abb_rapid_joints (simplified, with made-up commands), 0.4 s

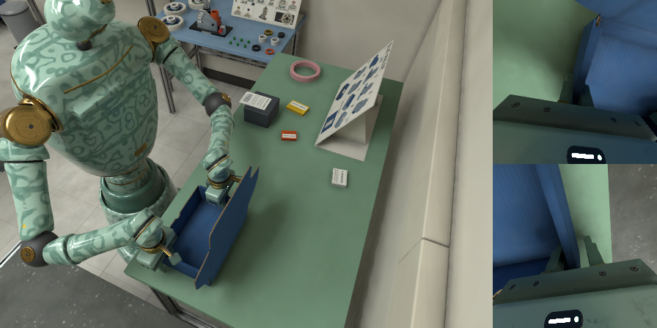R joints 38 39 -33 109 94 -131 -98, 469 -263 807, 8 1 -100, 9 -100 0, 36. L joints 64 2 -63 77 91 -127 111, 507 -12 815, 3 1 -100, 9 -100 0, 9. Torso joints 276. Base. Camera 859 -461 1726, -32 54 -78, 87 50 -1
T_ROB_R: MoveAbsJ [37.9,39.1,-32.8,109.2,94.5,-131.1,-98.5], v10, fine, tool0;
T_ROB_R: g_MoveTo 35.9;
T_ROB_L: MoveAbsJ [64.1,1.9,-62.6,76.7,91.3,-126.9,110.8], v10, fine, tool0;
T_ROB_L: g_MoveTo 8.9;
Set_torso [275.8];
Set_base [0.0,0.0,0.0];

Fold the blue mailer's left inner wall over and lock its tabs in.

T_ROB_R: MoveAbsJ [38.0,39.0,-32.8,109.0,94.4,-131.1,-98.7], v10, fine, tool0;
T_ROB_L: MoveAbsJ [63.4,1.5,-62.7,75.7,89.6,-125.6,109.4], v20, fine, tool0;
T_ROB_L: g_MoveTo 7.4;
Set_base [0.1,0.0,0.0];
